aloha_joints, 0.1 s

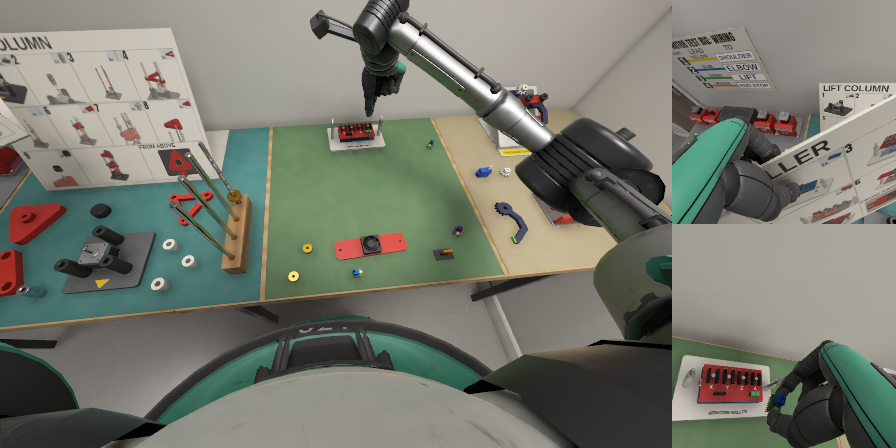R joints 70 29 -58 91 31 -98 70, 600 -143 985, -1 0 -100, 89 -45 -1, 6, tips 15 31 124, 16 59 126, 7 44 67, -10 40 58, -21 40 54. L joints 125 80 -55 65 66 -115 17, 344 627 1322, 7 -27 -96, -79 -60 11, 0, tips 15 -35 124, 21 -47 125, 5 -48 123, -12 -48 122, -28 -49 109. Torso joints 276. Base. Head -6 56. Camera 109 -6 1312, 48 -6 -87, -10 -99 1
[2.174, 1.394, -0.954, 1.134, 1.150, -2.014, 0.303, 0.00, 0.015, -0.035, 0.124, 0.021, -0.047, 0.125, 0.005, -0.048, 0.123, -0.012, -0.048, 0.122, -0.028, -0.049, 0.109, 1.214, 0.509, -1.018, 1.584, 0.538, -1.704, 1.228, 0.06, 0.015, 0.031, 0.124, 0.016, 0.059, 0.126, 0.007, 0.044, 0.067, -0.010, 0.040, 0.058, -0.021, 0.040, 0.054, 0.276, 0.000, 0.000, 0.000, -0.101, 0.971]

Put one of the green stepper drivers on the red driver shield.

[2.177, 1.392, -0.953, 1.132, 1.148, -2.016, 0.302, 0.00, 0.018, -0.057, 0.116, 0.019, -0.030, 0.116, 0.005, -0.045, 0.121, -0.012, -0.046, 0.122, -0.027, -0.050, 0.109, 1.225, 0.449, -1.035, 1.445, 0.591, -1.464, 0.970, 0.00, 0.016, 0.042, 0.121, 0.018, 0.048, 0.122, 0.007, 0.044, 0.064, -0.010, 0.041, 0.057, -0.021, 0.041, 0.052, 0.276, 0.000, 0.000, 0.000, -0.101, 0.970]
